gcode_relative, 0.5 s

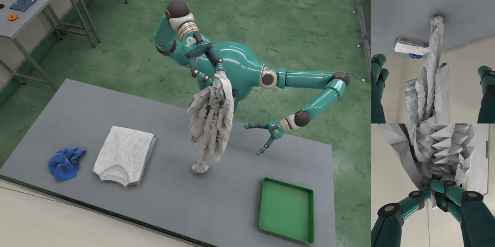R 558 -33 751, 67 67 -31, -70 71 0, 0, tips 0 -11 147, 12 5 147, -12 8 148. L 458 210 263, 42 -72 -55, 86 50 0, 126, tips 0 75 145, 12 -74 147, -12 -74 147. Base. Camera 961 -3 1218, -45 -13 -88, -28 96 1

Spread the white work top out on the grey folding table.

T2 G91 G1 X23.6 Y-22.1 Z-1.2 A-3.1 B-2.0 C3.4 S123.4
T2 M100 (thumb) 0.0 -3.9 0.1
T2 M100 (index) 0.0 4.0 0.2
T2 M100 (middle) 0.0 4.0 0.2
